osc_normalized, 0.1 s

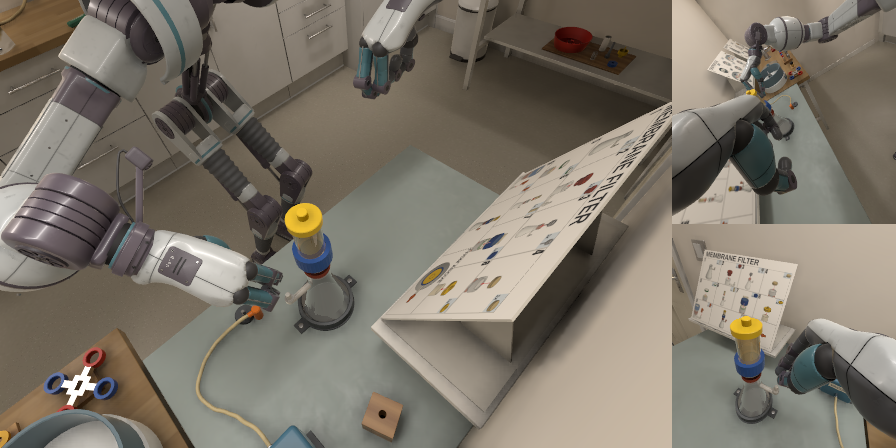R 593 -498 1052, 13 43 -90, 99 -9 10, 0, tips 21 53 153, 30 65 155, 6 63 154. L 602 -121 1137, 0 1 -100, 18 98 0, 20, tips 24 -30 133, 25 -87 135, 9 -54 93. Camera 848 -641 1525, -37 47 -80, 86 51 -9

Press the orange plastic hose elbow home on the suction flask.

[-0.011, -0.019, -0.002, 0.069, -0.007, -0.063, 1.00, 0.000, -0.008, 0.003, 0.000, 0.000, 0.000, 0.000, 0.000, 0.000, 0.000, 0.000, 0.000, 0.000, 0.000, 0.000, 0.66, 0.000, 0.000, 0.000, 0.000, 0.000, 0.000, 0.000, 0.000, 0.000]
